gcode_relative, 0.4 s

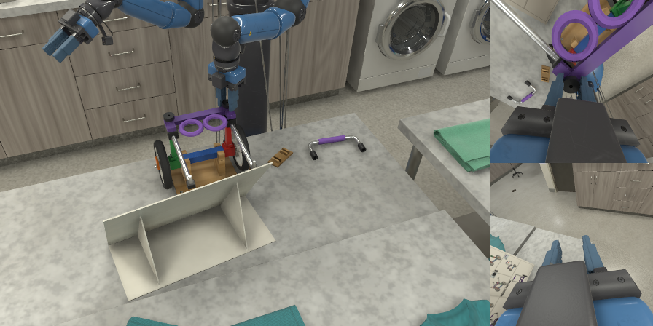R 412 -581 415, 61 -67 -43, -74 -67 0, 40. L 471 -128 262, 0 0 -100, -65 -76 0, 29. Base. Camera 1582 -189 1062, -73 7 -68, 10 100 0

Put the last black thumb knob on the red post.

T2 G91 G1 X0.3 Y0.3 Z0.3 A-0.1 B0.0 C-37.0 S24.5
